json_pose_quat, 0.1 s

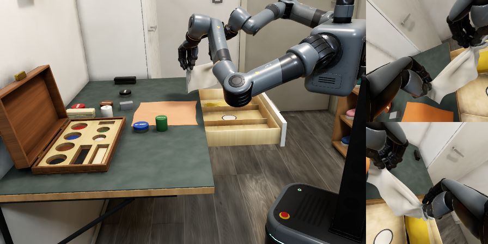R 551 55 945, 1 1 -100, 99 -11 1, 0, tips 16 43 121, 24 57 124, 6 56 124, -13 52 121. L 598 208 945, 0 0 -100, -90 43 0, 0, tips 17 -41 121, 24 -56 124, 6 -55 124, -13 -49 121. Base. Camera -175 1334 1296, 54 -73 -41, -82 -58 -4
{"right": {"position": [0.551, 0.055, 0.945], "rotation": [0.001, 0.746, 0.666, 0.005], "gripper": 0.000, "thumb": [0.016, 0.043, 0.121], "index": [0.024, 0.057, 0.124], "middle": [0.006, 0.056, 0.124], "ring": [-0.013, 0.052, 0.121]}, "left": {"position": [0.598, 0.208, 0.945], "rotation": [0.001, -0.533, 0.846, -0.001], "gripper": 0.000, "thumb": [0.017, -0.041, 0.121], "index": [0.024, -0.056, 0.124], "middle": [0.006, -0.055, 0.124], "ring": [-0.013, -0.049, 0.121]}, "base": [0.000, 0.000, 0.000]}

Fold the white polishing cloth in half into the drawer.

{"right": {"position": [0.518, 0.061, 0.943], "rotation": [0.002, 0.779, 0.628, 0.000], "thumb": [0.020, 0.062, 0.112], "index": [0.024, 0.043, 0.119], "middle": [0.006, 0.049, 0.121], "ring": [-0.013, 0.053, 0.121]}, "left": {"position": [0.582, 0.207, 0.943], "rotation": [0.001, -0.492, 0.871, 0.001], "thumb": [0.020, -0.059, 0.113], "index": [0.023, -0.041, 0.118], "middle": [0.006, -0.047, 0.120], "ring": [-0.013, -0.050, 0.121]}}
